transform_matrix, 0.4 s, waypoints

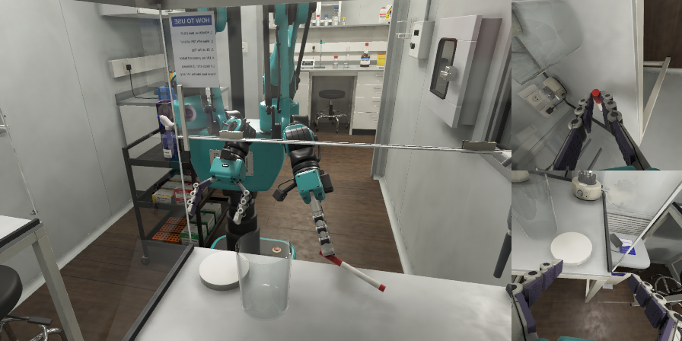R 575 103 73, 77 -10 -63, -13 -99 0, 116. L 638 382 76, 67 32 -66, -72 11 -68, 15. Camera 1200 374 491, -89 -22 -40, -23 97 -3
right matrix: 0.621 -0.131 0.773 0.575 -0.082 -0.991 -0.102 0.103 0.780 0.000 -0.626 0.073; gripper: 0.116
left matrix: 0.152 -0.723 0.674 0.638 -0.940 0.106 0.325 0.382 -0.306 -0.683 -0.663 0.076; gripper: 0.015

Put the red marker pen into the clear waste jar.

right matrix: 0.621 -0.131 0.773 0.575 -0.081 -0.991 -0.102 0.103 0.780 0.000 -0.626 0.073
left matrix: -0.012 -0.506 0.862 0.639 -0.997 -0.065 -0.052 0.345 0.082 -0.860 -0.504 0.145; gripper: 0.000
